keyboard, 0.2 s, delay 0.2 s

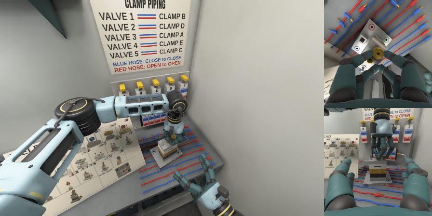R 112 456 204, -51 -7 86, 86 0 51, 112, tips 19 -66 131, 19 66 131, -19 66 131, -19 -66 131. L 51 460 336, 0 100 0, 94 0 -34, 21, tips 18 19 131, 19 -18 131, -19 -4 131, -19 7 131. Base. Camera 1467, 0 62 78, 100 0 0

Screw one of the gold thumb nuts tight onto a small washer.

L> a3 w4 e14 x14 thumb 0 1 0 index 0 -2 1 middle 0 -3 1 ring 0 2 1
